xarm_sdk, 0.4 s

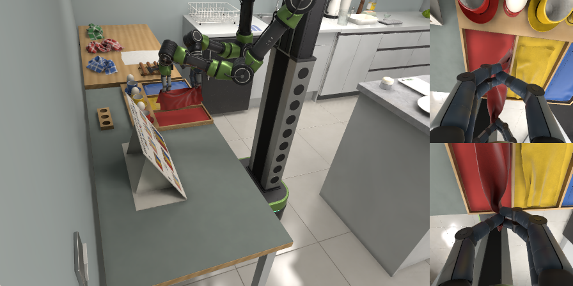R 374 -94 964, -1 0 -100, 2 -100 0, 0, tips 0 -5 141, 12 6 144, -12 7 144. L 538 -92 964, 0 0 -100, 1 -100 0, 0, tips 0 -1 140, 12 -6 146, -12 -3 144. Base. Camera 875 1280 1685, -34 -73 -60, -93 37 8
right.set_servo_cartesian([374.1, -93.9, 963.6, -180.0, 0.3, 1.1])
right.set_gripper_position(0)
right.move_thumb(0.0, -4.7, 141.2)
right.move_index(11.5, 5.9, 144.2)
right.move_middle(-11.5, 6.6, 144.4)
left.set_servo_cartesian([537.5, -92.2, 964.0, -180.0, 0.2, 0.5])
left.set_gripper_position(0)
left.move_thumb(0.0, -0.7, 140.0)
left.move_index(11.5, -6.1, 145.6)
left.move_middle(-11.5, -3.1, 143.5)
base.move(0.0, 0.0, 0.0)

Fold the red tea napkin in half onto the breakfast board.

right.set_servo_cartesian([384.5, -105.6, 949.7, -179.9, 0.4, 1.8])
right.move_thumb(0.0, 10.2, 133.0)
right.move_index(11.5, -6.9, 137.8)
right.move_middle(-11.5, -7.0, 138.0)
left.set_servo_cartesian([548.6, -93.5, 945.7, -179.9, 0.3, 1.2])
left.move_thumb(0.0, -13.3, 132.5)
left.move_index(11.5, 9.2, 137.3)
left.move_middle(-11.5, 8.8, 137.4)
base.move(-0.1, 0.0, 0.0)
